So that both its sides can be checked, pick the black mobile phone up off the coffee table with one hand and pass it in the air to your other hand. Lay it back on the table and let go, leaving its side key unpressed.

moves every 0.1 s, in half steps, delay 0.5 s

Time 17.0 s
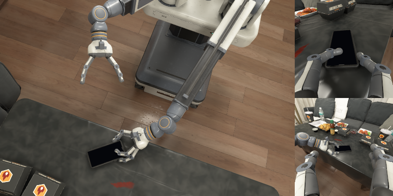C566 R487725358512538408403486482126t500425645i512574647m488574647e498702432 L505782304418548468470512595053t500540645i512489641m488451647e567746344

L503498501t500494499m500508500
L504498502t500501500i500499500m500499500
L504496502t500502500i500497500m500498500
L507486503t500504500i500496500m500498500
L509472503501500497500t500501500i500499500m500501500
L520450508t500505500i500492502m500496500
L530434513501500494500t500513500i500472505m500487500
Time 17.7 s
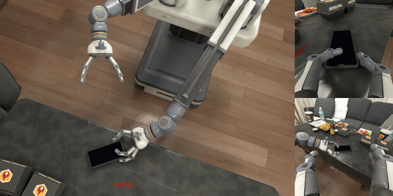C566 R487725358512538408403486482126t500425645i512574647m488574647e498702432 L505782304419548468470512595055t500541645i512489641m488449646e567745345

L547422519503500493500t500519500i500459506m500479500
L559416523503500493500t500526500i500453504
L568416527503500493500t500519500i500467501
L569420528503502493500t500510500i500482499
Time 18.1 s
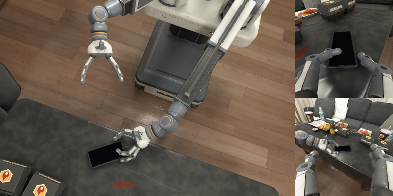C566 R487725358512538408403486482126t500425645i512574647m488574647e498702432 L506779304419549468470512595060t500544645i512486641m488447646e568743345

L563430526503502493500t500506499i500489498
L550442522503500493500
L536458514t500502500
L522472507
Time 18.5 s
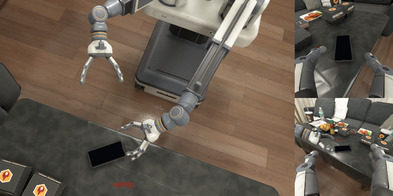C566 R487725358512538408403486482126t500425645i512574647m488574647e498702432 L516763308421553469470512595116t500567646i512442649m488427646e575729349

L508486504
hold
hold
hold
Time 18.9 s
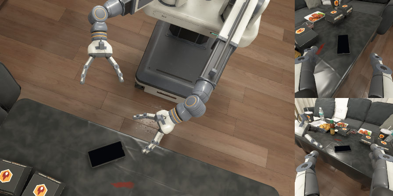C566 R487725358512538408403486482126t500425645i512574647m488574647e498702432 L528750313424558470471512595126t500576645i512427647m488426646e585715354

hold
hold
hold
hold
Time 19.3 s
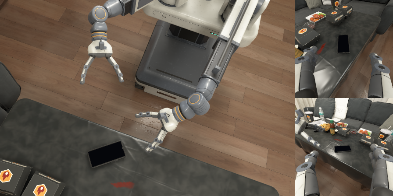C566 R487725358512538408403486482126t500425645i512574647m488574647e498702432 L530748314424558470471512595126t500575646i512426646m488426646e588711355

hold
hold
hold
hold
